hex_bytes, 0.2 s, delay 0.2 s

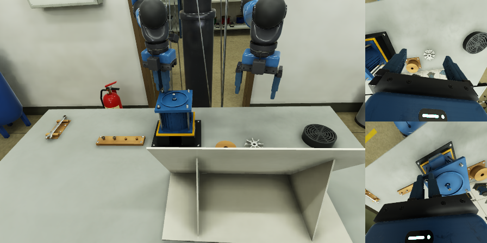R -87 353 631, 0 100 0, 93 0 -37, 15. L 202 356 573, 0 100 0, 92 0 -38, 94. Camera 525, -4 63 78, 100 6 0

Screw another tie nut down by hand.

7FA7E87F6801801587D67800800800800800800000
